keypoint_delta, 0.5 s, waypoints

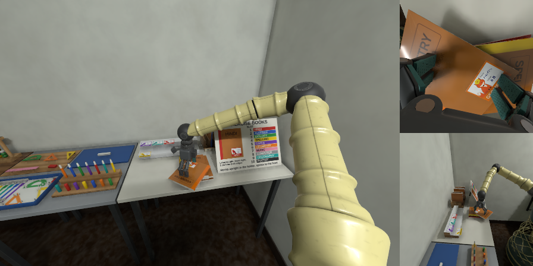R -66 552 613, 0 100 0, 29 -1 96, 112. Base. Head -29 28. Camera 607, 0 47 88, 100 0 0

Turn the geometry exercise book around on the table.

R498486493508503504494497508 B500500500
